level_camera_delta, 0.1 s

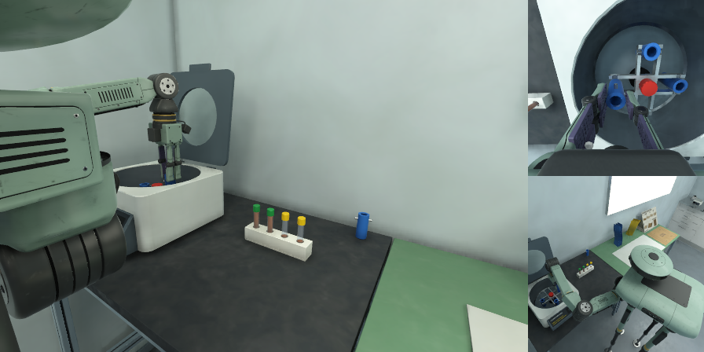R -280 213 753, 0 100 0, -82 0 57, 30. Base. Camera 385, 1 27 96, 100 -2 0

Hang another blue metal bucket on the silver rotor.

R501508498500500500471 B500500500
